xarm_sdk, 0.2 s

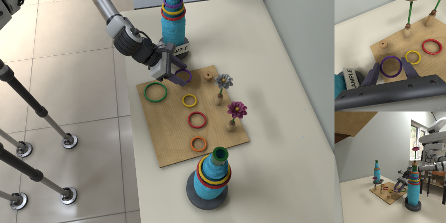R 789 -46 61, 70 -12 -70, -17 -98 0, 59. Camera 682 -585 817, 4 47 -88, 99 -14 -3
arm.set_servo_cartesian([789.3, -46.0, 60.5, -180.0, -45.2, -10.0])
arm.set_gripper_position(454)

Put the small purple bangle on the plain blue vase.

arm.set_servo_cartesian([788.3, -53.4, 94.3, -180.0, -45.2, -10.3])
arm.set_gripper_position(433)
